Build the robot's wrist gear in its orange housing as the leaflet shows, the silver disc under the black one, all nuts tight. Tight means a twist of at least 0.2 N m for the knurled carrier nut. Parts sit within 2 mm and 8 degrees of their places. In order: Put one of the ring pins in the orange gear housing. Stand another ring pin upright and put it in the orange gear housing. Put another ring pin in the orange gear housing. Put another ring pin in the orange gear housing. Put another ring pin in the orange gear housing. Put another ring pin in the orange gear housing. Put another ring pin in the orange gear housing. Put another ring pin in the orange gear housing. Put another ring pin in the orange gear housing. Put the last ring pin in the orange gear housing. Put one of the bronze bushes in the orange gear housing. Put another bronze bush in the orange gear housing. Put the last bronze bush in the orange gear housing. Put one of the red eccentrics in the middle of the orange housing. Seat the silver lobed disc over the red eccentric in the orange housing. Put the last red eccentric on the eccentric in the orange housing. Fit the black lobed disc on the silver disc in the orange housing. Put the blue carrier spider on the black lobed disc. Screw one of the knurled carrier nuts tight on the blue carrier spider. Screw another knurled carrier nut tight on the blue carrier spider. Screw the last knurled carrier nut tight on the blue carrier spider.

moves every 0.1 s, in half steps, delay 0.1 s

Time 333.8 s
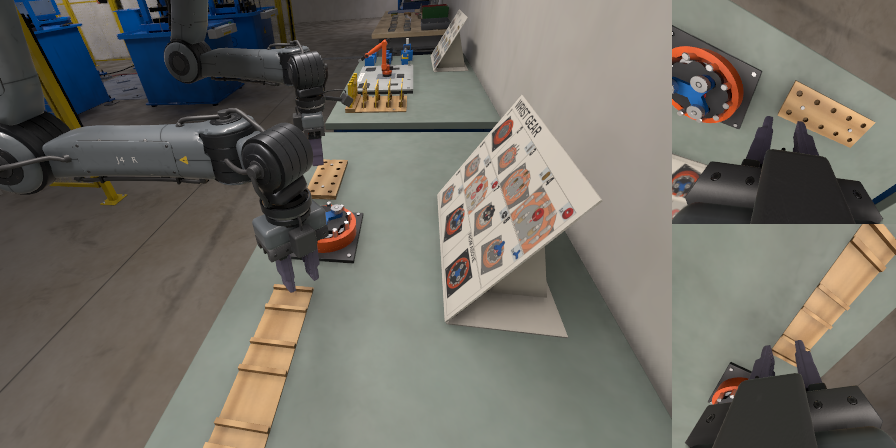C536 R477600346500600500417500444032e390541356 L479598452501600500485500599031e401538485

hold
L501498498500500500500
hold
hold
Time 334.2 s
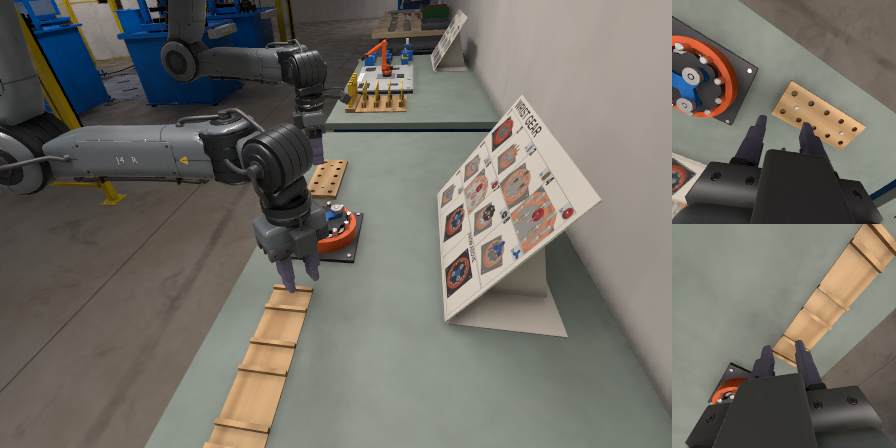C536 R477600346500600500417500444032e390541356 L479597453500600500482500598060e401537484

hold
hold
L500502500
hold
hold
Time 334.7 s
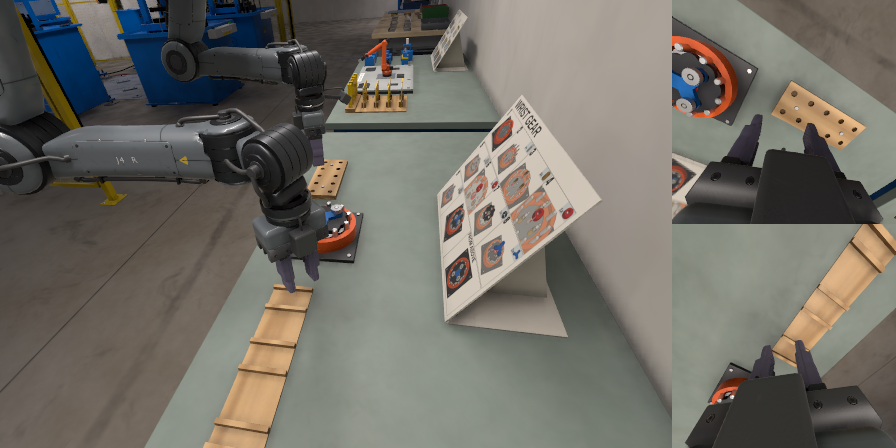C536 R477600346500600500417500444032e390541356 L479598453500600501483500598059e401537484

hold
hold
hold
hold
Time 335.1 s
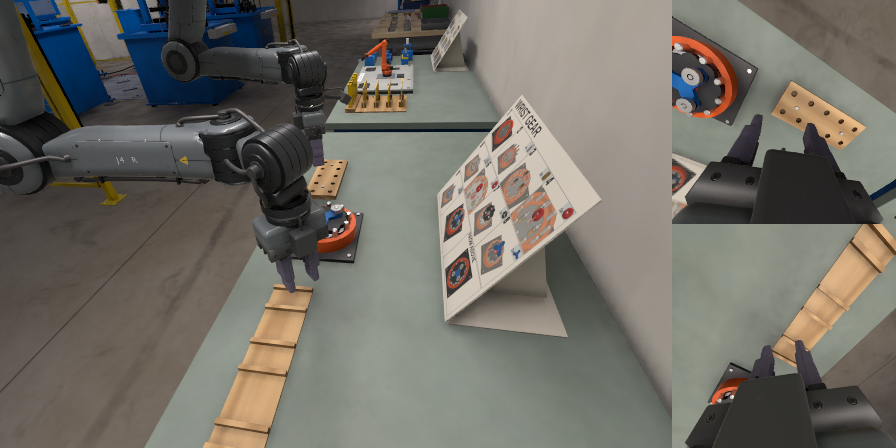C536 R477600346500600500417500444032e390541356 L479598453500600500483500598059e401537484

hold
hold
hold
hold
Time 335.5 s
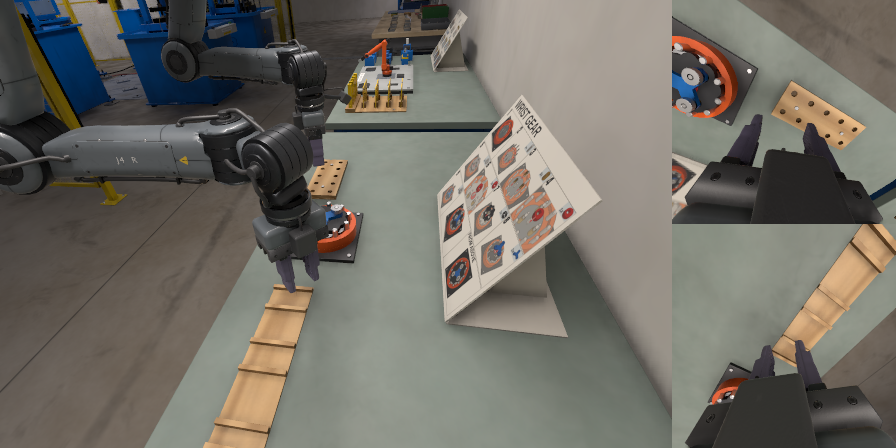C536 R477600346500600500417500444032e390541356 L479598453500600500483500598059e401537484

done
